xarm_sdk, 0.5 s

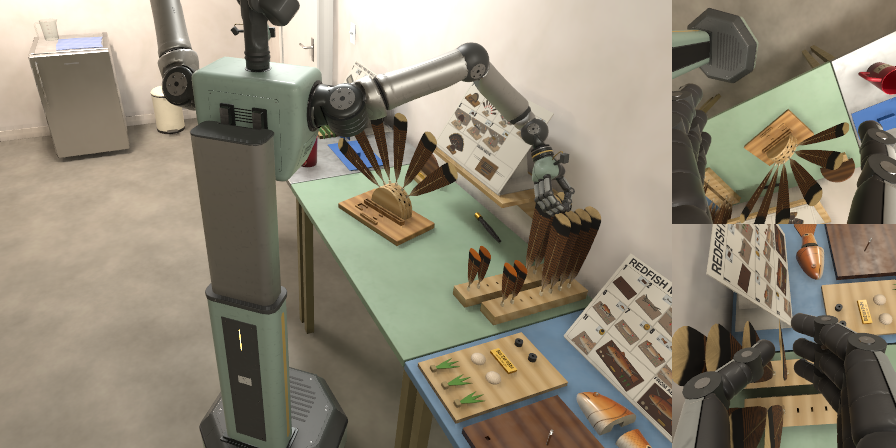R 244 -826 344, -58 -46 -67, -63 77 2, 15, tips 0 -17 145, 23 15 147, 0 15 147, -23 15 147. L 479 199 563, 0 0 -100, 99 16 0, 126, tips 0 76 145, 23 -74 147, 0 -74 147, -23 -74 147. Base. Camera -1193 -636 1120, 80 26 -54, 32 -95 1
right.set_servo_cartesian([244.1, -826.1, 344.2, 178.3, -48.0, -139.5])
right.set_gripper_position(100)
right.move_thumb(0.0, -17.1, 145.0)
right.move_index(23.0, 15.1, 146.9)
right.move_middle(0.0, 15.4, 146.6)
right.move_ring(-23.0, 15.3, 146.8)
left.set_servo_cartesian([478.8, 199.5, 563.4, -179.7, 0.2, 99.1])
left.set_gripper_position(850)
left.move_thumb(0.0, 75.7, 144.9)
left.move_index(23.0, -74.1, 146.5)
left.move_middle(0.0, -74.1, 146.5)
left.move_ring(-23.0, -74.1, 146.5)
base.move(0.0, 0.0, 0.0)

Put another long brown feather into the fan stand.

right.set_servo_cartesian([246.1, -825.1, 339.5, 178.9, -48.0, -140.0])
right.set_gripper_position(97)
right.move_thumb(0.0, -17.2, 145.1)
right.move_index(23.0, 14.4, 146.3)
right.move_middle(0.0, 15.0, 147.1)
right.move_ring(-23.0, 14.8, 147.2)
left.set_servo_cartesian([478.8, 199.0, 563.5, -179.7, 0.2, 99.1])
base.move(0.2, 0.0, 0.0)
